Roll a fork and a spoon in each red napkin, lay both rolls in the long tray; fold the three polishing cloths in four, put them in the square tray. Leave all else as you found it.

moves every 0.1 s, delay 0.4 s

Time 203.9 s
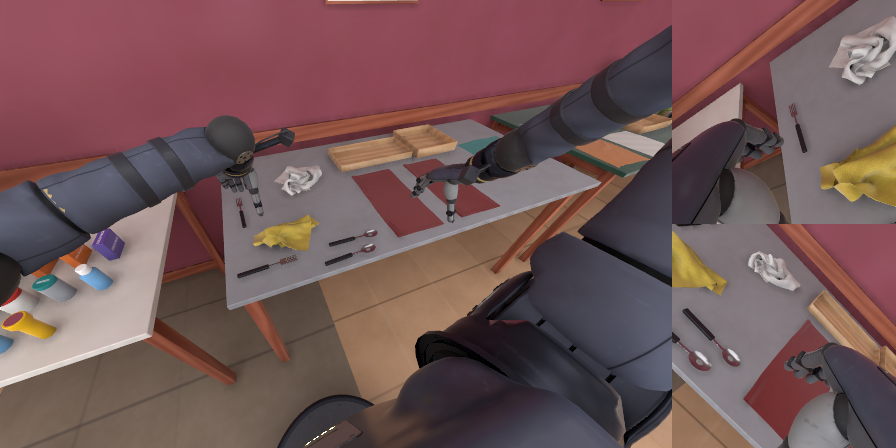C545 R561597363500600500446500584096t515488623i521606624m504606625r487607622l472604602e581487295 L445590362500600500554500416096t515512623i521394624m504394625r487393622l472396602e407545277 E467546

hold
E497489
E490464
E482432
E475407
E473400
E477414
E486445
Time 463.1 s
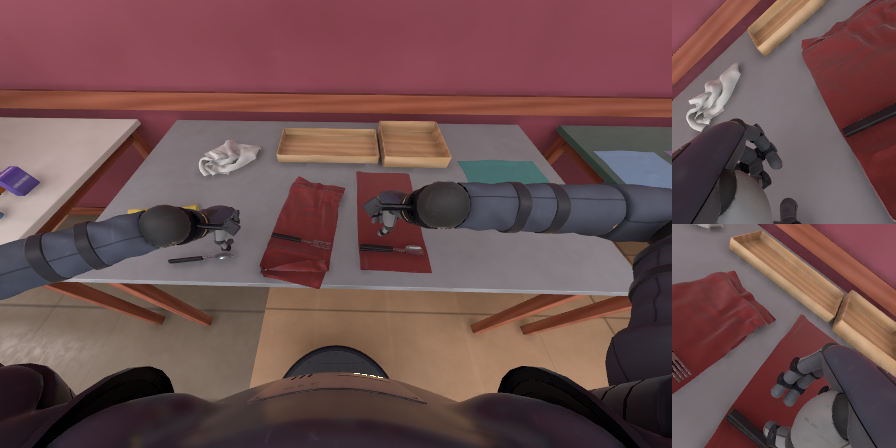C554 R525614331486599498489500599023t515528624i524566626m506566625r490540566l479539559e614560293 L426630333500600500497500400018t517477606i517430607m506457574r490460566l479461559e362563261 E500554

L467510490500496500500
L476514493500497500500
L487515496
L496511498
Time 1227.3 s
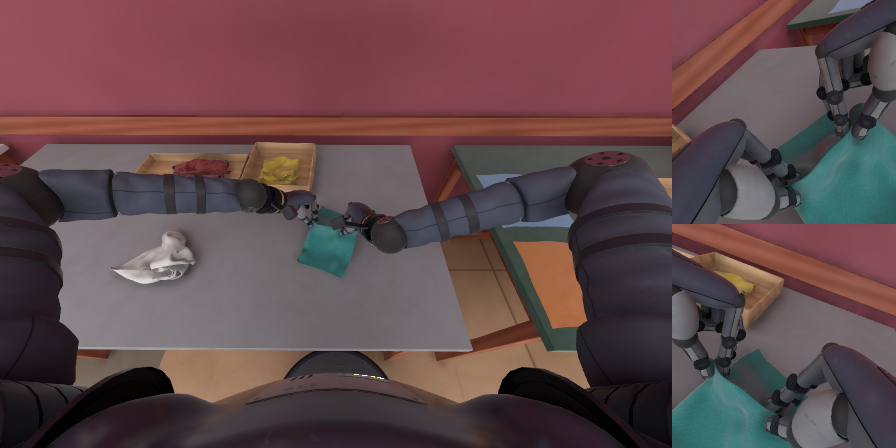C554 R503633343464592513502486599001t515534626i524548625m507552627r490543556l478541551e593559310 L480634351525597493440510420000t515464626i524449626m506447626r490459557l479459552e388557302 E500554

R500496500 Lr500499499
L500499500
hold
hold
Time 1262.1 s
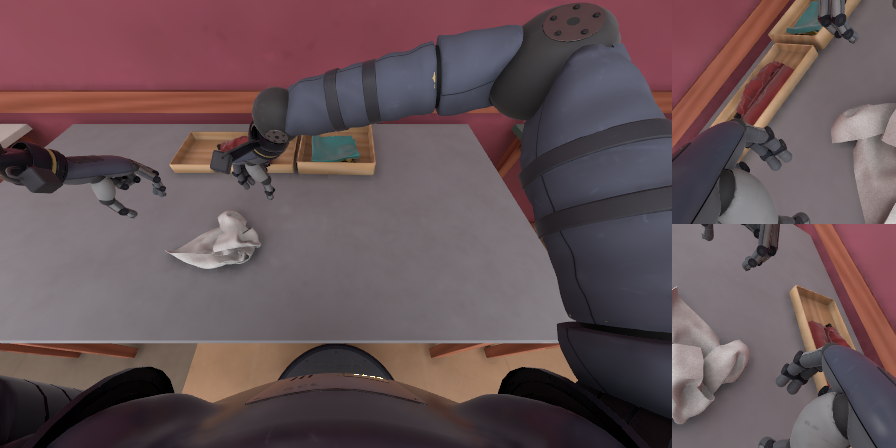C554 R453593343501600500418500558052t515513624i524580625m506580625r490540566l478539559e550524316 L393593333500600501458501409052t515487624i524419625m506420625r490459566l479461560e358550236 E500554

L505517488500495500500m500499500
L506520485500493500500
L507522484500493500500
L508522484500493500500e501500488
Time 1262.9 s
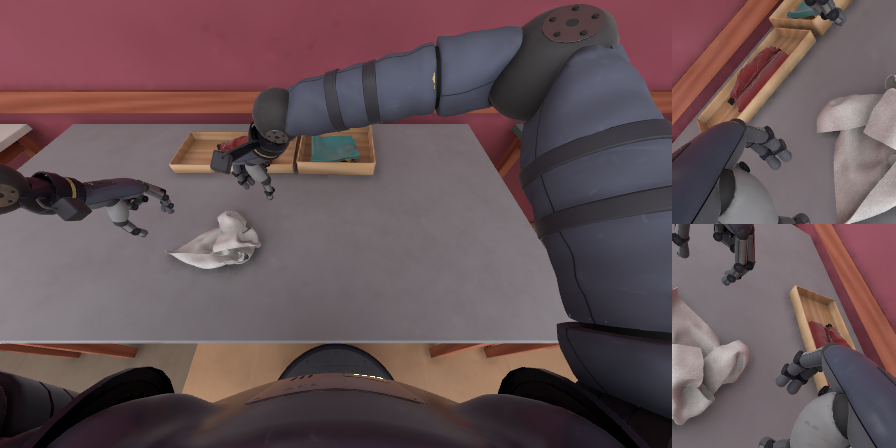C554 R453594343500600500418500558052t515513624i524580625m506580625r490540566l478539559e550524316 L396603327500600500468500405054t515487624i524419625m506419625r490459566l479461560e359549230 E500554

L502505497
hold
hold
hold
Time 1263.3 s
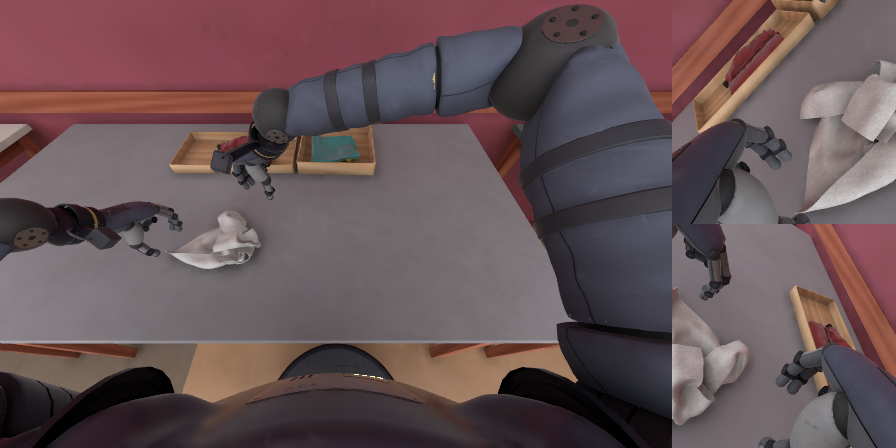C554 R453594343500600500418500558052t515513624i524580625m506580625r490540566l478539559e550524316 L399612320500600501478501403054t515487624i524419625m506419625r490459566l479461560e359549225 E500554

L500503500
L500507500
L500510500
L500511499
L501512499
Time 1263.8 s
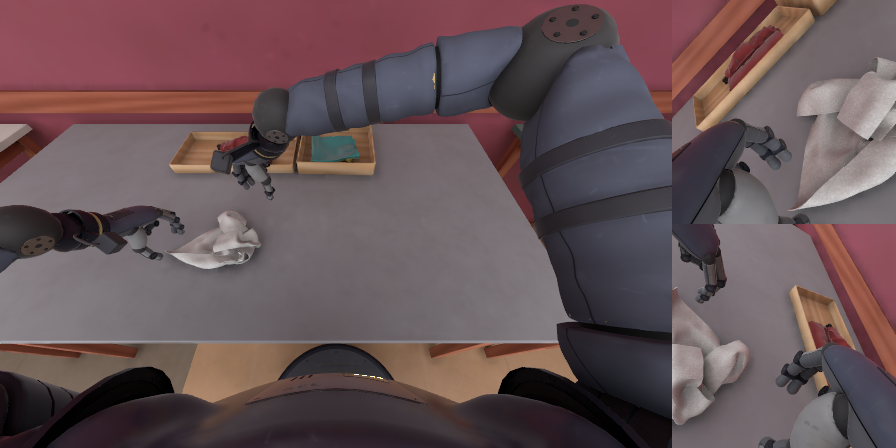C554 R453594343500600500418500558052t515513624i524580625m506580625r490540566l478539559e550524316 L399613319500600501479501402054t515487624i524419625m506419625r490459566l479461560e359548225 E500554

L501512500
L500513500
L500512500
L500509500
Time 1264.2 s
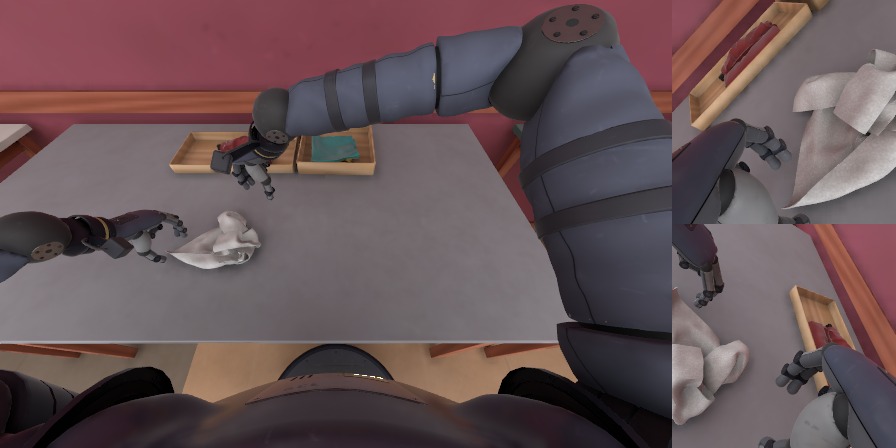C554 R453594343500600500418500558052t515513624i524580625m506580625r490540566l478539559e550524316 L399617319500600501479501402054t515487624i524419625m506419625r490459566l479461560e359548226 E500554

L500506500
hold
hold
hold
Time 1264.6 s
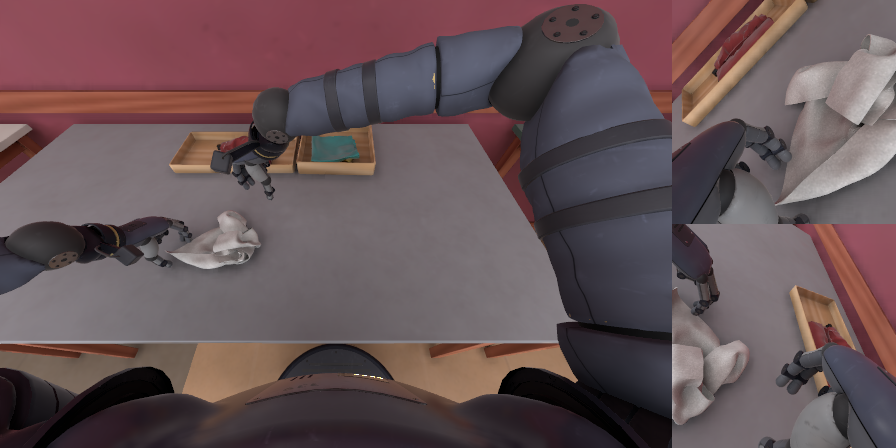C554 R453594343500600500418500558052t515513624i524580625m506580625r490540566l478539559e550524316 L399623319500600501479501402054t515487624i524419625m506419625r490459566l479461560e359549228 E500554

Lt500494500i500505500m500505500
hold
Li500505500m500505500
Lt500496500i500505500m500505500
Li500505500m500505500
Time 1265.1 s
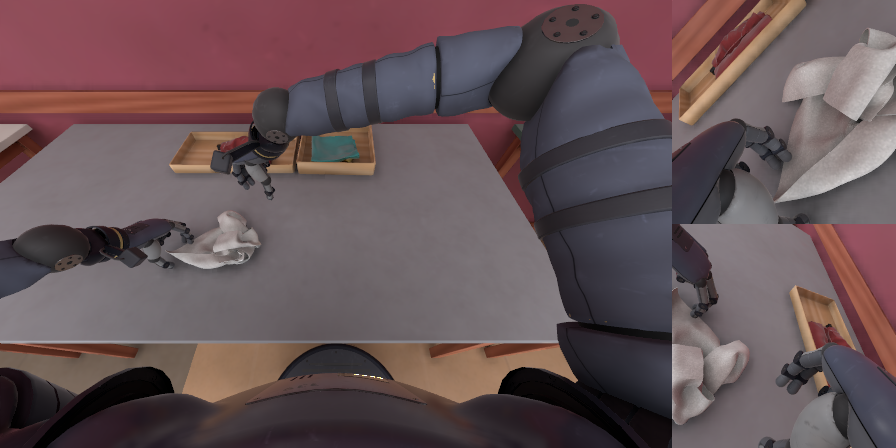C554 R453594343500600500418500558052t515513624i524580625m506580625r490540566l478539559e550524316 L399624319500600501479501402053t515487624i524419625m506419625r490459566l479461560e359549228 E500554

Lt499497500i500505500m500505500
Lt499497500i500505500m500505500
Lt500497500i500505500m500505500
Lt500497500i500505500m500505500
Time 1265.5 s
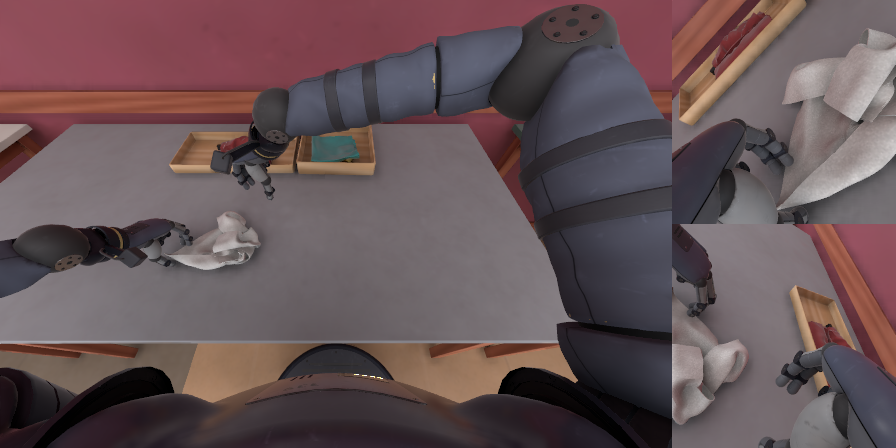C554 R453594343500600500418500558052t515513624i524580625m506580625r490540566l478539559e550524316 L399624319500600501479501402040t516481624i524426625m506426625r490459566l479461560e359549228 E500554

Lt500496500i500505500m500505500
Li500505500m500505500
Lt500496500i500505500m500505500
Lt500496500i500505500m500505500
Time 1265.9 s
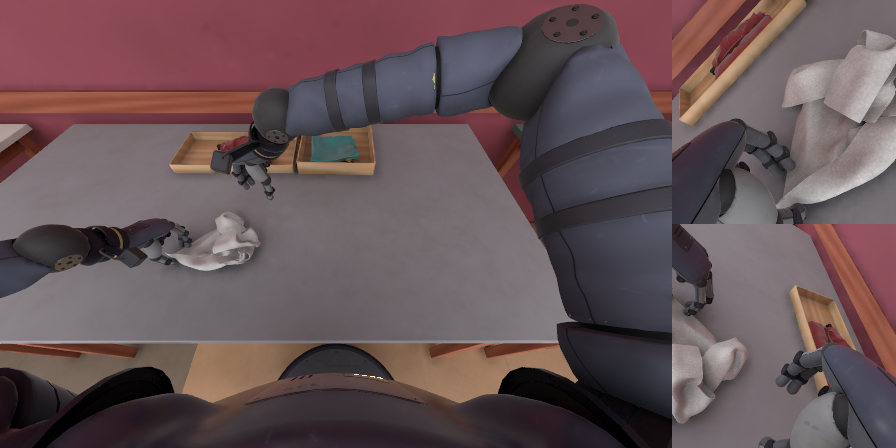C554 R453594343500600500418500558052t515513624i524580625m506580625r490540566l478539559e550524316 L399624319500600501479501402030t515477624i524431625m506433625r490459566l479461560e359549228 E500554

Lt500496500i500505500m500505500
Lt500496500i500505500m500505500
Lt500496500i500505500m500505500
Lt500496500i500506500m500505500
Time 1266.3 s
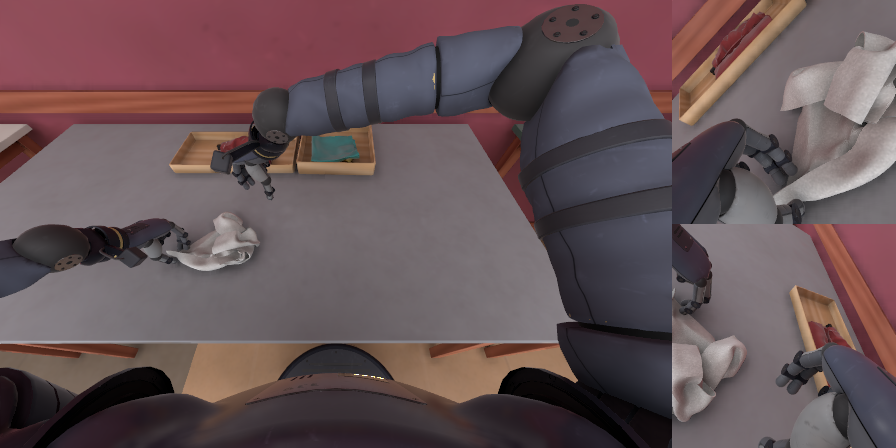C554 R453594343500600500418500558052t515513624i524580625m506580625r490540566l478539559e550524316 L399624319500600501479501402020t515473624i524437625m506439625r490459566l479461560e359549228 E500554

Lt500496500i500506500m500505500
Lt500496500i500506500m500506500
Lt500495500i500506499m500506500
Lt500495500i500506498
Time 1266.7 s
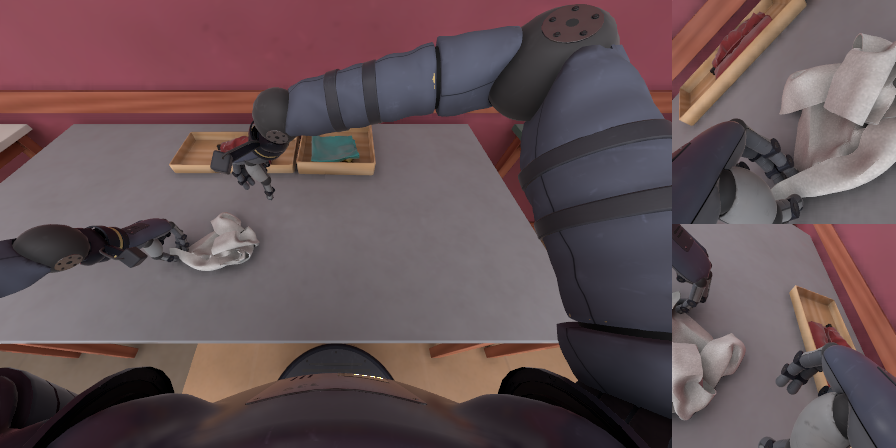C554 R453594343500600500418500558052t515513624i524580625m506580625r490540566l478539559e550524316 L399624319500600501479501402009t515468624i524443626m506445626r490459566l479461560e359549228 E500554

Lt500493500
Lt500493498i498503499m499504498
Lt501486496i497506498m499508496r500500498l500500498
Lt502480493i496510496m499511494r500500497
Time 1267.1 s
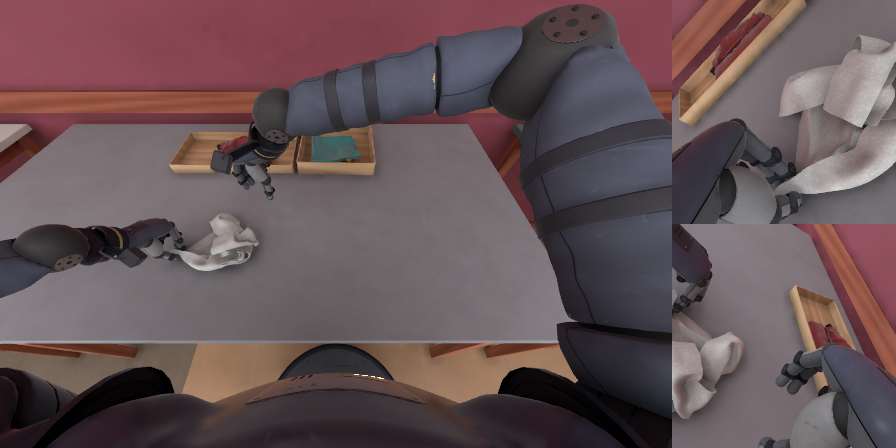C554 R453594343500600500418500558052t515513624i524580625m506580625r490540566l478539559e550524316 L399624319500600501479501402001t515466625i525450626m507451626r490459566l479461560e359549228 E500554

Lt502479493i497510496r500500497l501500497
Lt502479492r500500497
Lr500500497l501499497
R503499501501499501500 L501496500i496509496r500500497
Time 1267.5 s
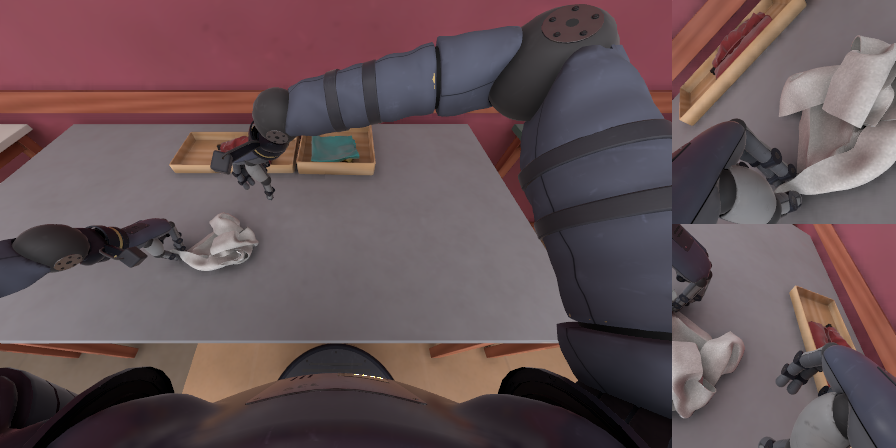C554 R453594343500600500418500558052t515513624i524580625m506580625r490540566l478539559e550524316 L399624319500600501479501402000t515465625i524451625m507451627r490459565l479461559e359549228 E500554

R508498501 L504486501502501500500r500500497l500500498
R514497500501498502500 L508475502504501499500r500499497l500500498
R519495499501497503500 L510467502504501499500l500500498
R521494500502497503500 L511462503504501499500r500499498l500499498
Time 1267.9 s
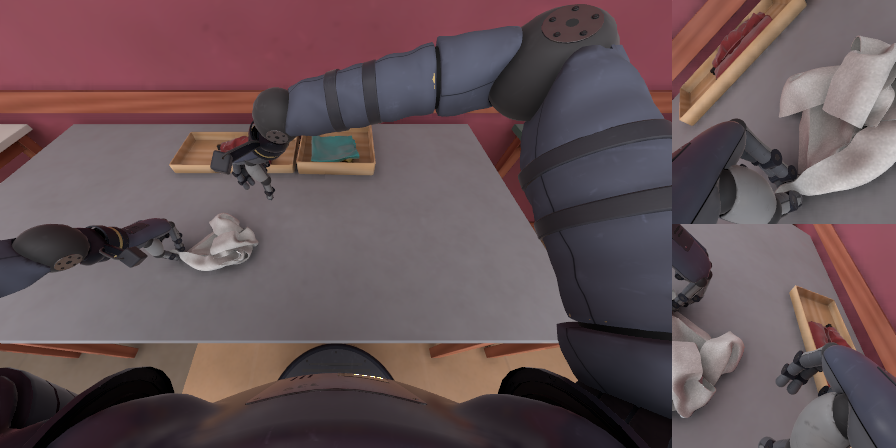C554 R453594343500600500418500557052t515513624i524580625m506580625r490540566l478539559e550524316 L399624319500600501479501402000t515465625i525452625m508451627r490460561l479460555e359549228 E500554

R521495501502497502500 L511461503504501499500e501503493
R521495501501497502500 L511462503505502499500r499499498l500499499
R521495501501497503500e525499496 L512463504506502499500l500499499
R521495501501497503500 L514464505506502498500r500499499
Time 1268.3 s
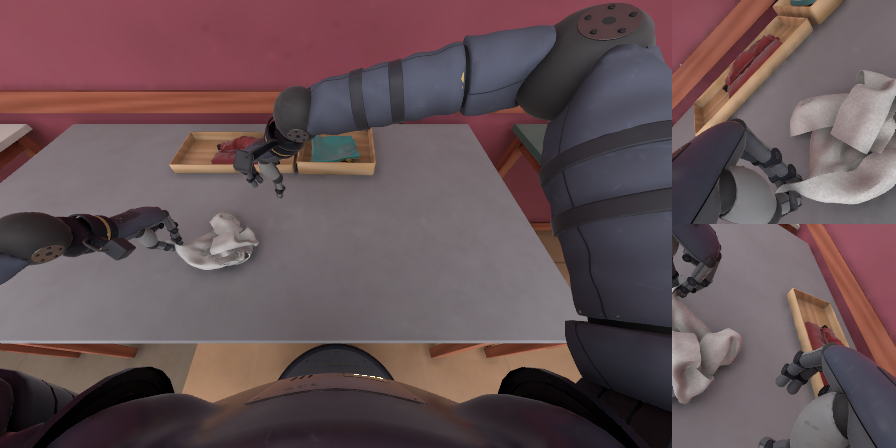C554 R460592344496600502416496555052t515513624i524580625m506580625r490540566l478539559e557524316 L403612320501600506478506403000t515465625i524452625m508451627r490459558l479460553e359548225 E500554

R521495501502497503500 L517465507506502498500
R521495501502497503500 L518466508506502498500r500499500
R521495501502497503500 L519466508507502497500
R520495500502497504500 L519466508507502497500
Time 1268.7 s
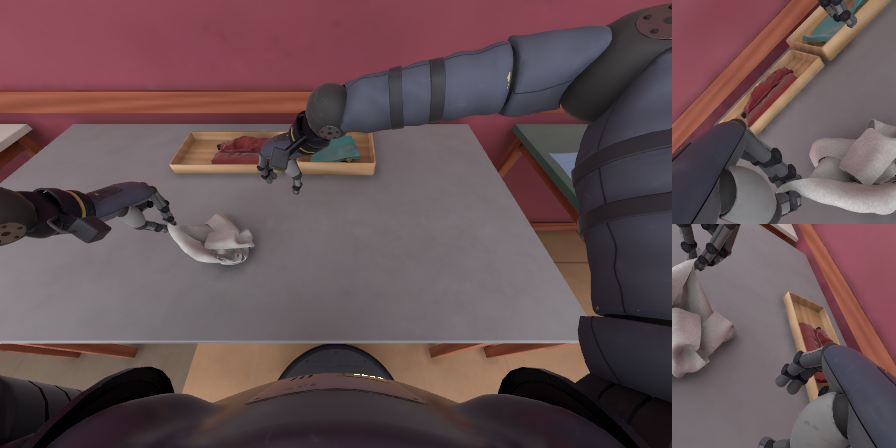C554 R469590344492600504414491551052t515513624i524580625m506580625r490540566l478539559e569524314 L408595322503599514476515404000t515465625i524452625m508451627r490458556l478459551e360549223 E500554

R521494500502497504500 L518466509507502498500
R521494500502497505500 L519466509508503498500
R521494500502497505500e527506488 L519467509508503498500
R521494500502496505500e525507488 L518467508507502497500
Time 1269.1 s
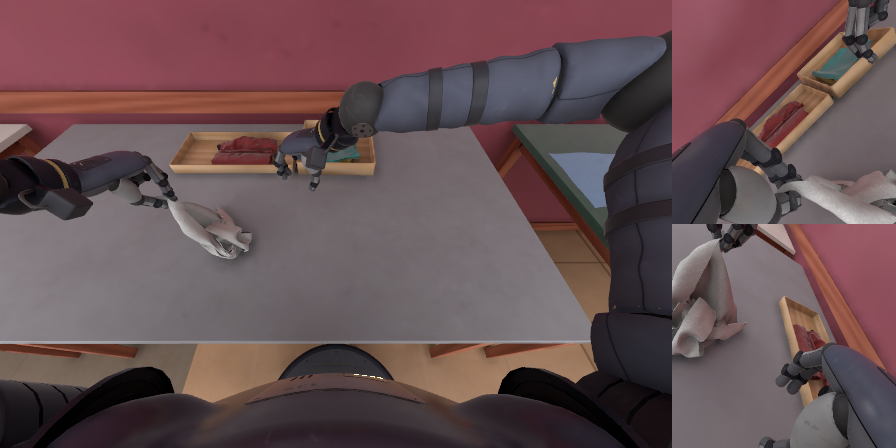C554 R478587344487599507413485546052t515513624i524580625m506580625r490540566l478539559e580526312 L416579326507597524474525407000t515465625i524452625m508451627r490457556l478459551e359549227 E500554

R520493500502496506500e526510487 L518466508507502497500
R520493499502497506500 L519466509508502498500
R521494500502497505500 L519467509508502498500
R521494500502496506500 L519467509507503497500
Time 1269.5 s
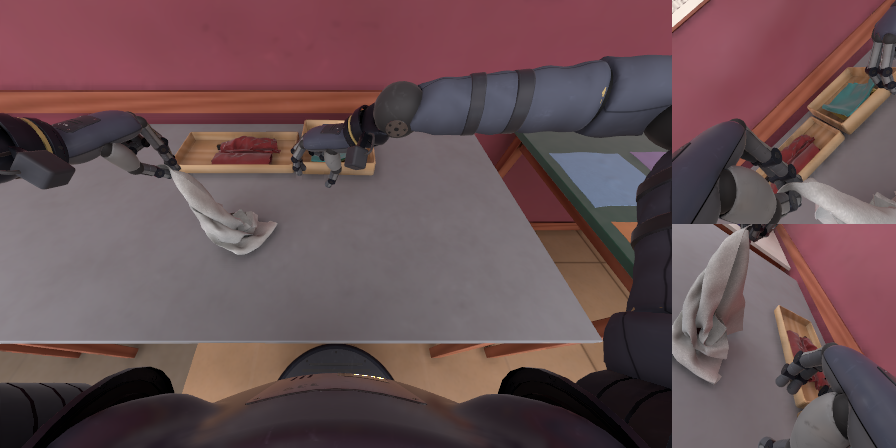C554 R487584344479597510412477541052t515513624i524580625m506580625r490540566l478539559e592528307 L425564330511593535471537412000t515465625i524452625m508451627r490457556l478459551e358550235 E500554

R521494500502496507500 L518468509507503497500
R520494499503496507500 L518467510508502497500e505491524
R517494498503496507500 L519467510508502497500
R515494498502497507500 L519467510508502497500
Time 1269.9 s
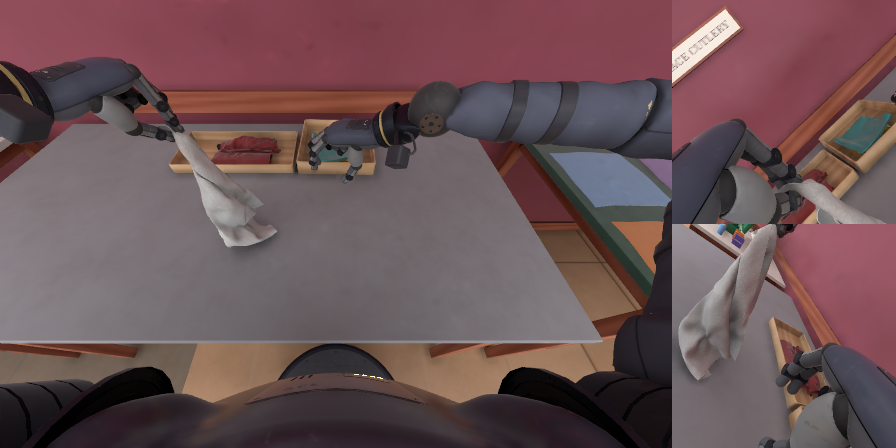C554 R496581344470595512412468535052t515513624i524580625m506580625r490540566l478539559e603533301 L433549335516588545470547417000t515465625i524452625m508451627r490457556l478459551e358549246 E500554

R514495499502497508500 L518468510508503497500
R514495499502497508500 L518468510508503496500
R514494499502497508500 L519468510508502496500
R511495498502497507500 L516472508507502497500
